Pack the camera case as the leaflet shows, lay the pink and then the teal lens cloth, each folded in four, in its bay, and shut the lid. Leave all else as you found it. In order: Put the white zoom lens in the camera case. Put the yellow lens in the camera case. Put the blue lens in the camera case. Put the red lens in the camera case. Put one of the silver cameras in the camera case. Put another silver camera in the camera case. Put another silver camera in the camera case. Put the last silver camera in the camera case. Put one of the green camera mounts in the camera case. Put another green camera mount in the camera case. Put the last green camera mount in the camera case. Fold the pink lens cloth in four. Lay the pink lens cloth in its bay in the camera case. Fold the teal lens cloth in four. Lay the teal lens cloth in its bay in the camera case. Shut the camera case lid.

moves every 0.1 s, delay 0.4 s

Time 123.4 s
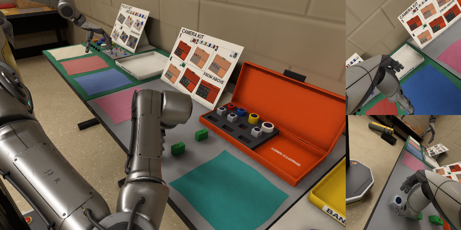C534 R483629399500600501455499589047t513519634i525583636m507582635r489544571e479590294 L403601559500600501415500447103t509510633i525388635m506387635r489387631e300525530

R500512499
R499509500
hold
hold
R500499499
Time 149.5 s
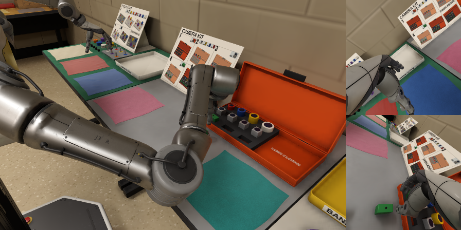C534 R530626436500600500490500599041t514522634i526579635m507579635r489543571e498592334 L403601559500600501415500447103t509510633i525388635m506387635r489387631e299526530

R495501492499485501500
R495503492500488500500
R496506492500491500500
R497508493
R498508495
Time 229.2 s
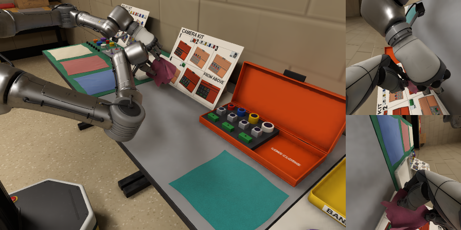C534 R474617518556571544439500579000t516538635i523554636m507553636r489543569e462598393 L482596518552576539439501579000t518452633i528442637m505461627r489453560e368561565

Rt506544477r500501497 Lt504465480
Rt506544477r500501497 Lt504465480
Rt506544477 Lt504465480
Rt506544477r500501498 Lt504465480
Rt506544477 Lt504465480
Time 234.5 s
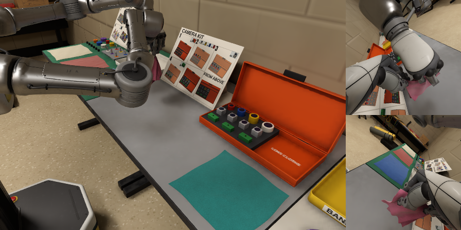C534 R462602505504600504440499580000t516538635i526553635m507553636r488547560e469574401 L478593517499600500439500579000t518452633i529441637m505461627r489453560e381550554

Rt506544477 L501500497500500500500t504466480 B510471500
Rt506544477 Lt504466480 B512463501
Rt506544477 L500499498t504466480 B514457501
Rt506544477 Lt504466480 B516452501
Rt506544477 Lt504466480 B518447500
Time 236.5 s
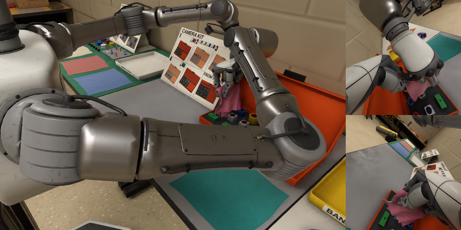C534 R547602435504600504439499579000t516538635i526553635m507553636r488547560e556574331 L564593446499600499439500579000t518452633i529442637m505461627r489453560e466551484

Rt506544477 Lt504466480 B513461500
Rt506544477 Lt504466480 B511468500
Rt506544477 Lt504466480 B508475500
Rt506544477 Lt504466480 B506482500
Rt506544477 Lt504466480 B503489501
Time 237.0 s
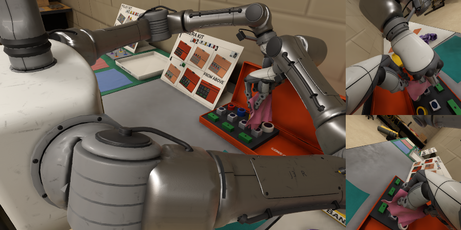C534 R568602418504600504439499579000t516538635i526553635m507553636r488547560e577574314 L584593429499600499438500579000t518452633i529442637m505461627r489453560e486550467

Rt506544477 Lt504466480
Rt506544477 Lt504466480
Rt506544477 Lt504466480
Rt506544477 Lt504466480
Rt506544477 Lt504466480
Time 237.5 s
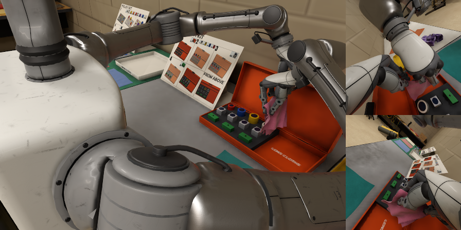C534 R575602412504600504439499579000t516538635i526553635m507553636r488547560e583574309 L591593424499600499438500579000t518452633i529442637m505461627r489453560e493550461

Rt506544477 Lt504466480
Rt506544477 Lt504466480
Rt506544477 Lt504466480
Rt506544477 Lt504466480
Rt506544477 Lt504466480
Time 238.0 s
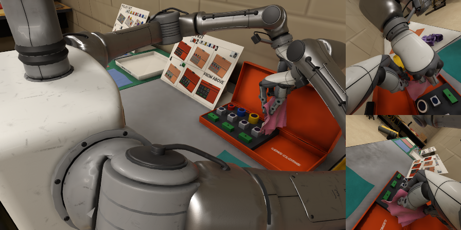C534 R575602412504600504439499579000t516538635i526553635m507553636r488547560e583574309 L591593424499600499438500579000t518452633i529442637m505461627r489453560e493551461

Rt506544477 Lt504466480
R499501500t506544477 L498501500t504466480
R498503500t506544477 L497504501t504466480
R497506501t506544477 L496506502t504466480
R497508502t506544477 L496508503t504466480
R497509503t506544477 L497509503t504466480
R497509503500501500500t506544477 L497510503t504466480
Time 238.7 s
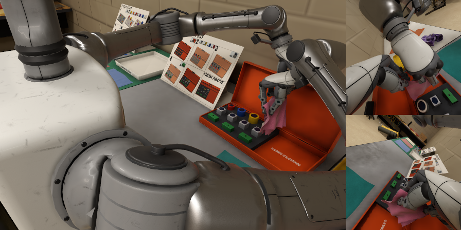C534 R575603413504600504439499579000t516538635i526553635m507553636r488547560e583574309 L591593424499600499438500579000t518452633i529442637m505461627r489453560e493551461

R496510503t506544477 L497510503t504466480
R496511503t506544477 L496511503500501500500t504466480
R497512502499500500500t506544477 L497512502t504466480
R498514501t506544477 L498514501500500499500t504466480
R499515500t506544477 L499515500t504466480
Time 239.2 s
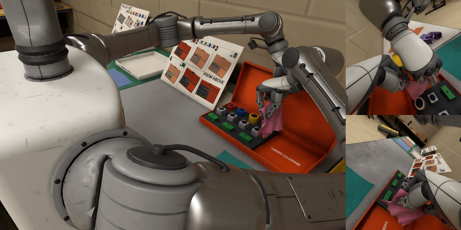C534 R574608414504600504439499579000t516538635i526553635m507553636r488547560e583577310 L589599426499600499438500579000t518452633i529442637m505461627r489453560e491554462

R499515499500500501500t506544477 L499516499501500499500t504466480
R500514497t506544477 L500516497t504466480
R502514495t506544477 L502515495t504466480
R504512492499501500500t506544477 L504513491t504466480
R507510489499501501500t506544477 L507512487t504466480e510504490
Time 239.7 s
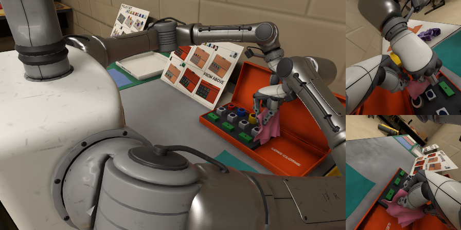C534 R573616415503600503439500579000t516538635i526553635m507553636r488547560e581581311 L589607427500600499439500579000t518452633i529442637m505461627r489453560e490559463

R509509487t506544477 L509512485501501499500t504466480
R510510486t506544477 L510511484t504466480
R510509487499500501500t506544477 L510511484t504466480
R509509487t506544477 L510511485t504466480
R509509487499501501500t506544477 L510511484t504466480
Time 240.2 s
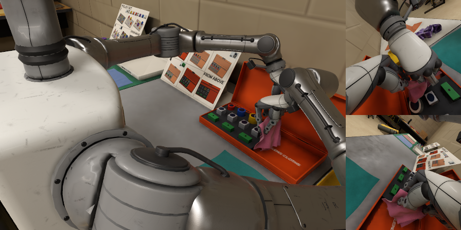C534 R576623411502600502440500580000t516538635i526553635m507553636r488547560e581585307 L592615422500600500439500579000t518452633i529442637m505461627r489453560e494562460

R508508486t506544477 L510512483t504466480
R508508487t506544477m497478486 L510512484t504466480
R508508488t506544477 L509512485500501499500t504466480
R507508489t506544477 L508512486t504466480
R506508490t506544477 L508512486t504466480
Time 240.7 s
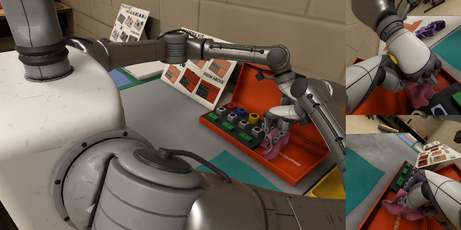C534 R581628404500600501441499580000t516538635i526553635m507553636r488547560e581587301 L598621414500600500440500580000t518452633i529442637m505461627r489453560e500566453

R506509490t506544477 L508512487t504466480
R506508490t506544477 L507512488t504466480
R505507492t506544477 L506512489t504466480
R504505494t506544477 L505511491t504466480
R503504495t506544477 L504510493t504466480
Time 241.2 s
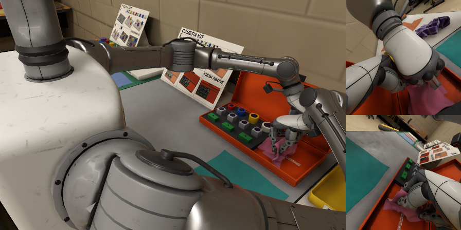C534 R585632399500600501441499580000t516538635i526553635m507553636r488547560e581589297 L603628407501600500440500580000t518452633i529442637m505461627r489453560e504570446

R502504495t506544477 L503509493t504466480
R501504495t506544477 L502508493t504466480
R501503496t506544477 L502507494t504466480
R501503497t506544477 L501506494t504466480e507501489
R501503497t506544477 L501506495t504466480
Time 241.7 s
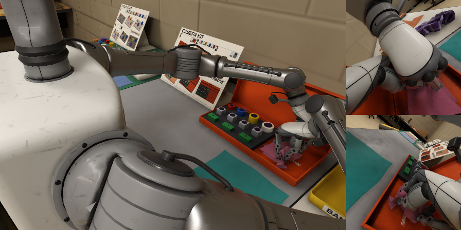C534 R588636395500600501441500580000t516538635i526553635m507553636r488547560e580590294 L607634402501600500440500580000t518452633i529442637m505461627r489453560e508573439

R500502497t506544477 L501503496t504466480
Rt506544477 Lt504466480
Rt506544477 L499500500t504466480
Rt506544477 Lt504466480
Rt506544477 Lt504466480
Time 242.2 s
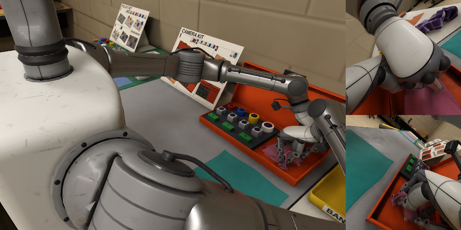C534 R589638393500600501441499580000t516538635i526553635m507553636r488547560e580591292 L608638399501600500440500580000t518452633i529442637m505461627r489453560e510574435

Rt506544477 L498499500t504466480
Rt506544477 Lt504466480
Rt506544477 Lt504466480
R498499501500500501500t506544477 L497498501t504466480
R497496502501500502500t506544477 L496495503t504466480
R496493504503500502500t506544477 L495491505t504466480
R495491505504500502500t506544477 L494488505t504466480
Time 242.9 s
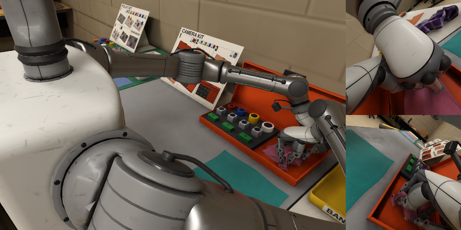C534 R589638393500600501441500580000t516538635i526553635m507553636r488547560e580591292 L609638399501600500440500580000t518452633i529442637m505461627r489453560e511575435

R494490505505500503500t506544477 L493487507t504466480
R493489505505500504500t506544477 L492486507t504466480
R493489505505500504500t506544477 L492485508t504466480
R493488506506500505500t506544477 L493485508499499501500t504466480
R493488507506500505500t506544477e499501502 L492485509t504466480
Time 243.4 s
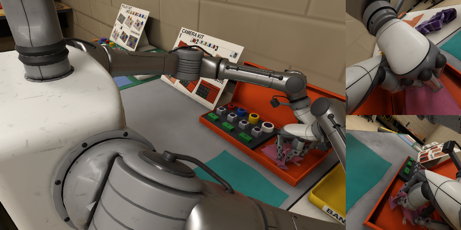C534 R588636394496600505441494580000t516538635i526553635m507554636r488547560e580592292 L607635401501600500440500580000t518452633i529442637m505461627r489453560e509573438

R491488509506500505500t506544477 L490484511t504466480
R490488511507500505500t506544477 L488483513t504466480
R490489512507500505500t506544477 L488484513t504466480
R491490510507500505500t506544477 L489485512t504466480
R492491509506500504500t506544477 L490485510t504466480
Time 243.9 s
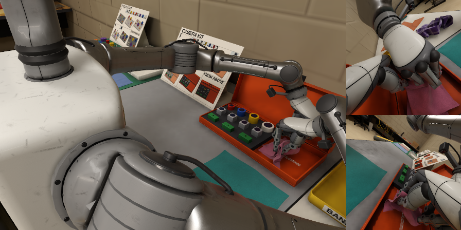C534 R585630398488598515442481579000t516538635i526553635m507553636r488547560e579593291 L604628405501600500440500580000t518452633i529442637m505461627r489453560e506570444

R493492508505500504500t506544477 L491486509t504466480
R493493507505500503500t506544477 L492488508500500500500t504466480e496493506
R494495505504500502500t506544477 L494492506t504466480e498495503
Rt506544477 Lt504466480e502498499
Rt506544477 Lt504466480
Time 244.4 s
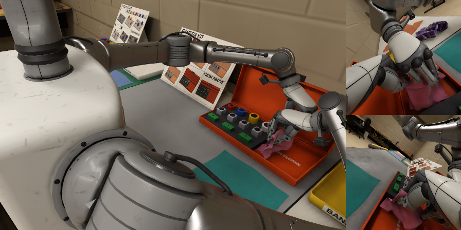C534 R580625404480594526444467576000t516538635i526553635m507554636r488547560e578595292 L599620411501600500440501580000t518452633i529442637m505461627r489453560e501566451

Rt506544477 Lt504466480
Rt506544477 Lt504466480
Rt506544477 Lt504466480
Rt506544477 Lt504466480
Rt506544477 L498499500t504466480
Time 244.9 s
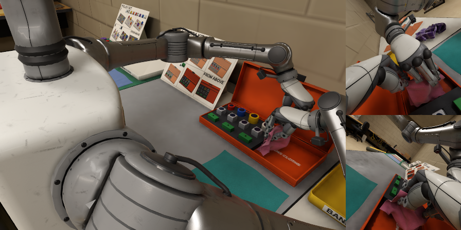C534 R579623406477593530445462574000t516538635i526553635m507554637r488547560e577597293 L597617413501600500440500580000t518452633i529442637m505461627r489453560e499564454

Rt506544477 Lt504466480
Rt506543478 Lt504466480
R500500498t506544477 L500499498t504466480
R501500496t506544477 L501499497t504466480
R503500494t506543478 L503499495t504466480
R504501493t506543478 L504500494t504466480
R505501492t506543478 L504501494t504466480
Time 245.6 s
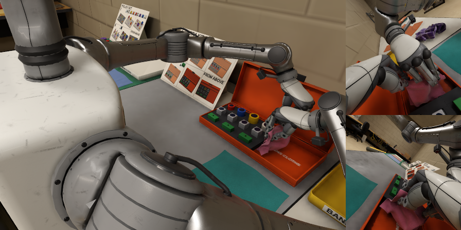C534 R579623406477593530445462574000t517539635i526553636m507554637r488547560e577597293 L597617413501600500440500580000t518452633i529442637m505461627r489453560e499564454

R506501492500501500500t506543478 L505501493t504466480
R506501492t506543478 L506500492t504466480
R506501491t506543478 L506500492t504466480
R505501491t506543478 L505501491t504466480
R505502492t506543478 L505503492t504466480
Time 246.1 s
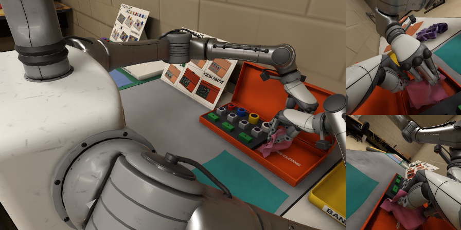C534 R581624403477593530445462574000t517539635i526553636m507554637r488547560e577597291 L599618411500600500440500580000t518452633i529442637m505461627r489453560e501564451

R504503493t506543478 L504504493t504466480
R504503493t506543478 L504504493t504466480
R504502493t506543478 L503504494t504466480
R504502493t506543478 L503503494t504466480
R503502494t506543478 L502502495t504466480
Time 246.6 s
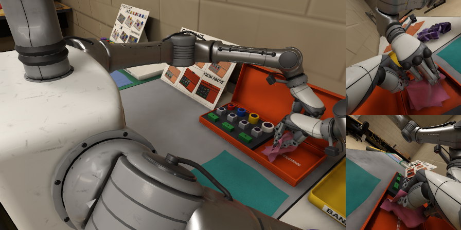C534 R584625398478593530445462575000t517539635i526553636m507554637r488547560e577598287 L603619407500600500440500580000t518452633i529442637m505461627r489453560e505565447

R502501495t506543478 L502501496t504466480
R501500497t506543478 L500500497t504466480
Rt506543478 Lt504466480
Rt506543478 Lt504466480
Rt506543478 Lt504466480
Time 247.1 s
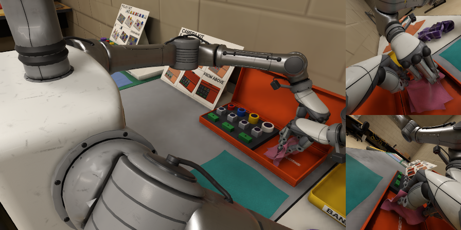C534 R587627395478593530445462575000t517539635i526553636m507554637r488547560e577598285 L606622403500600500440500580000t518452633i529442637m505461627r489453560e507566443

Rt506543478 Lt504466480
Rt505536483i495485493m498483489r501499502 Lt504466480
Rt502517493i499499498m499497495r501499505 Lt504466480
Rt500500499i500511501m500509498r501497509 Lt504466480
Rt499496500i499512501m500511499r500499506 Lt504466480
Rt499493500i498510499m500510499r500499505 Lt504466480
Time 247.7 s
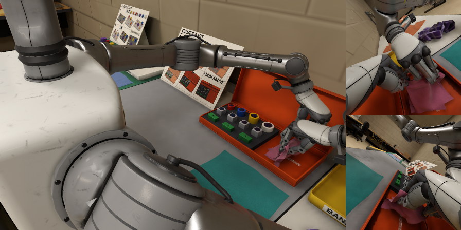C534 R588627394478593530445462575000t517539635i526553636m507554637r488547560e577598285 L606622403500600500440500580000t518452633i529442637m505461627r489453560e508567442

Rt499495500i498505499m500505500r500499503 Lt504466480
Rt500499500i499501499m500501500 Lt504466480
Ri500501500m500501500 Lt504466480
Rt501508498i500498499m500498499r500500499 Lt504466480
Rt501515496i499494499m500495498r500500497 Lt504466480
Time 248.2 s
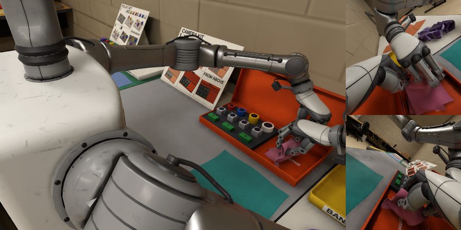C534 R588627394478593530445462575015t516536634i526566635m507567635r489544570e577598285 L606622403501600500440500580000t518452633i529442637m505461627r489453560e508567442

Rt502519493i499491497m500492497 Lt504466480
Rt501514495i499493498r500500497 Lt504466480
Rt500507498i500496499m500497499r500500497 Lt504466480
Rt499502500i500498500m500500501r500500497 Lt504466480
Rt499500500i500498500r500500497 Lt504466480
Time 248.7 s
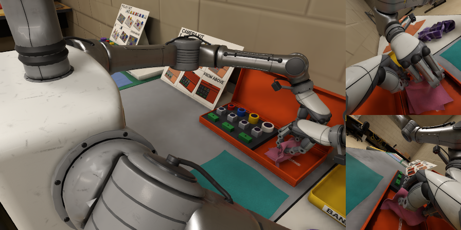C534 R588627394478593530445462575002t518545632i525563634m507564633r490544569e577598285 L606622403501600500440500580000t518452633i529442637m505461627r489453560e508567442

Rt499498501i500499500m500500501r500501497 Lt504466480
Rt499497501m500501500 Lt504466480
Rt499498501r499502499 Lt504466480
Rr500501501 Lt504466480
Rt499499500 Lt504466480
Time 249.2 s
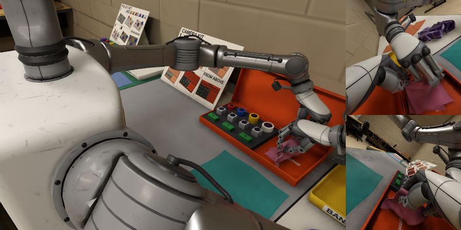C534 R588627394478593530445462575002t518545633i525563635m507563634r490544563e577598285 L606622403501600500440500580000t518452633i529441637m505461627r489453560e508567442

Rt499498501i500501501m500500501r500499502 Lt504466480
Rr500499502 Lt504466480
Rm500501501r500499503 Lt504466480
Rm500499500 Lt504466480
Ri500499500r500500502 Lt504466480
Rm500499500r500500502 Lt504466480
Lt504466480
Lt504466480
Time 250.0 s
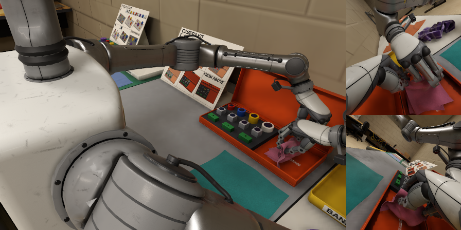C534 R588627394478593530445462575006t517541634i525564636m507564635r489544567e577598285 L606622403501600500440500580000t518452633i529441637m505461627r489453560e508567442

Rr500500501 Lt504466480
Lt504466480
Lt504466480
Lt504466480
Lt504466480
Lt504466480
Rt500504499i500498499m500498499 Lt504466480
Rt502516494i499492497m499493497r500500499 Lt504466480
Rt503529486i497486494m499487493r500500497 Lt504466480
Rt504534481i497483493m499484492 Lt504466480
Rt504533481i497482492r500500497 Lt504466480
Rt504533482r500500497 Lt504466480
Rt504533482 Lt504466480
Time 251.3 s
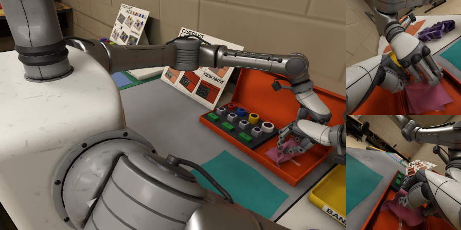C534 R588627394478593530445462575000t518545633i525561635m506560634r489544569e577598285 L606622403501600500440500580000t518452633i529441637m505461627r489453560e508567442

Rt504533482m498485493r500501497 Lt504466480
Rt504533481m498485492r500501497 Lt504466480
Rt504532482 Lt504466480
Rt504532482i494482492r500501498 Lt504466480
Rt504531482m502489494 Lt504466480
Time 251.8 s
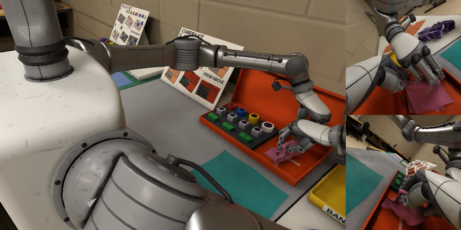C534 R588627394478593530445462575000t518548632i528559634m507559633r489544564e577598285 L606622403500600500440500580000t518452633i529441637m505461627r489453560e508567442

R500497498499500499500t504531482r500501499 L500496498t504466480
R502494495497500498500t504530482 L501493496t504466480
R503491492496500497500t503530483 L503490493t504466480
R504490491495500497500t503530483e506486499 L504488492t504466480
R506489490495499496500t503530483e507483500 L505486491t504466480
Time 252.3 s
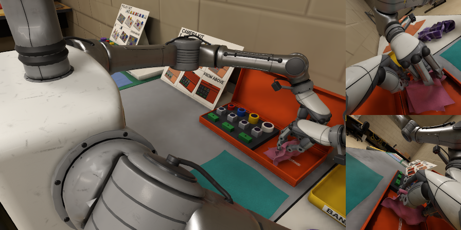C534 R588627394478593530445462575000t519551632i529560635m503555632r489546560e577598285 L606622403500600500440500580000t518452633i529441637m505461627r489453560e508567442

R507487490494499496500t503530482i492482492 L505485491t504466480
R506487490493500495500t503530482 L505485490500500499500t504466480
R507486489493500495500t503530482 L505485490t504466480
R506487489494500495500t503529482i494480491 L505485490t504466480
R506489489494500495500t503529482 L505486490t504466480
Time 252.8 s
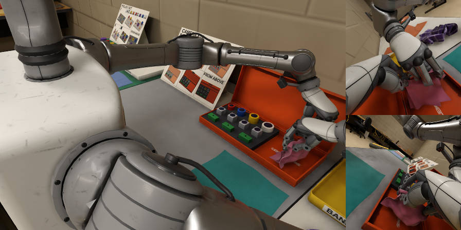C534 R591623390482596524443470577000t519551632i530560635m502554631r489546560e579592283 L609617399500600500440500580000t518452633i529441637m505461627r489453560e510564439

R506490490493500495500t503529482 L505488491t504466480
R506490491493500495500t503528483i491481492 L505488492t504466480
R505490492494500496500t503528483i490482492 L504489493t504466480
R504492492495500496500t503528483 L503490494t504466480
R503493493495500497500t503527483i492480491 L502491494t504466480
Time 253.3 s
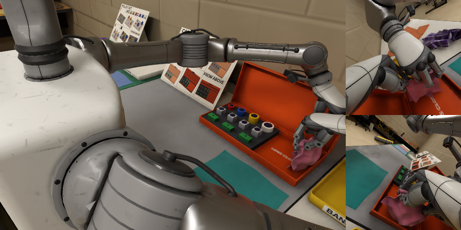C534 R595618383491599513441484579000t519553631i531560635m502554631r489546560e582584281 L612610394501600500440501580000t518452633i529441637m505461627r489453560e513560433

R502494494496500497500t503527484i494478490m503490495 L502492495t504466480
R501496496497500498500t503527484i494477490 L501494497t504466480e504493490
Rt503527484 Lt504466480
Rt503527484 Lt504466480
Rt503527484 Lt504466480
